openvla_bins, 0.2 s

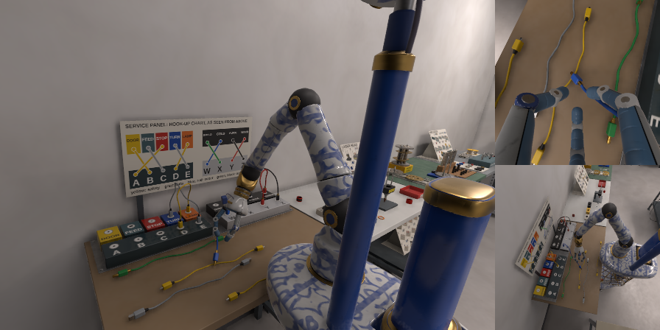R -82 253 941, -38 91 -18, -47 -2 88, 31, tips 0 -23 147, 20 12 146, -21 11 146. Base. Camera 611, 6 -95 -30

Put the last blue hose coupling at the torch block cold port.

128 130 127 129 127 128 56 128 128 128 128 128 128 128 128 128 128 128 128
